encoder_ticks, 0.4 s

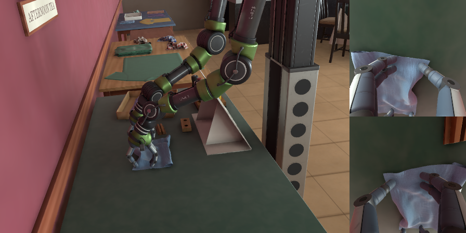R joints -20 7 59 -23 -32 -145, 508 -90 21, -3 0 -100, -100 -1 3, 51, tips 0 -35 145, 12 33 147, -12 33 147. L joints -18 7 60 -23 -32 -145, 509 105 21, -2 0 -100, 100 2 -2, 44, tips 0 31 145, 12 -31 146, -12 -31 146. Torso joints 840. Base. Camera 451 1231 743, -7 -90 -42, -99 11 -7
1824,2133,2724,1791,1685,394,51,0,-35,145,12,33,147,-12,33,147,1843,2125,2734,1787,1683,393,44,0,31,145,12,-31,146,-12,-31,146,840,0,0,2048

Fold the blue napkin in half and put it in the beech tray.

1823,2141,2696,1767,1706,419,50,0,-34,145,12,33,146,-12,33,146,1843,2135,2705,1771,1703,412,50,0,35,145,12,-34,146,-12,-34,146,840,0,0,2048
